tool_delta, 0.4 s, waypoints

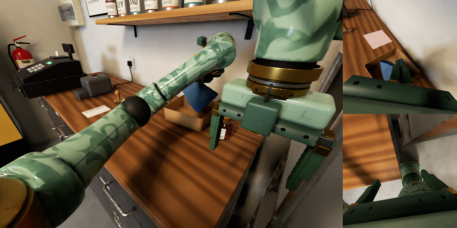R 127 180 171, 0 100 0, 74 0 -67, 110. L 111 163 591, -10 59 80, 99 0 12, 4. Camera 1269, 0 49 87, 100 0 0

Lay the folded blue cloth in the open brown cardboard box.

R500500500 L487500508500500500496
